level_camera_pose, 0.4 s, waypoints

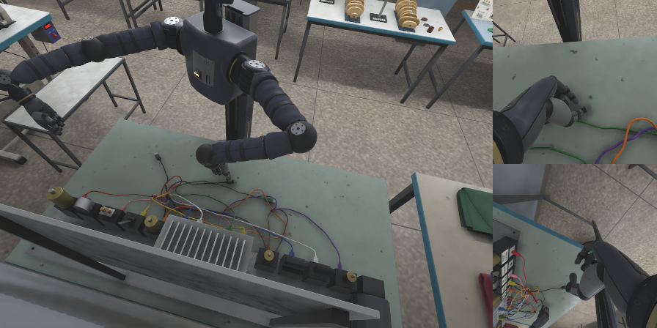R -679 709 620, 84 34 -41, -31 94 15, 10, tips 18 29 107, 18 65 108, 6 43 74, -10 41 66, -22 40 59. L -27 838 511, 39 87 -31, 16 -39 -90, 5, tips 15 -32 124, 16 -61 126, 7 -43 74, -10 -40 66, -21 -39 60. Base. Camera 862, 4 82 57, 100 -5 0
R330677405584534459469594515010t500500500i500500500m500500500r500500500l500500500 L493710378539587469516461410005t500500500i500500500m500500500r500500500l500500500 B500500500

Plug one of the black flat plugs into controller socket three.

R330677405584534458469594515011t500500499i500501500 L493710377539587470517461409004t500499500
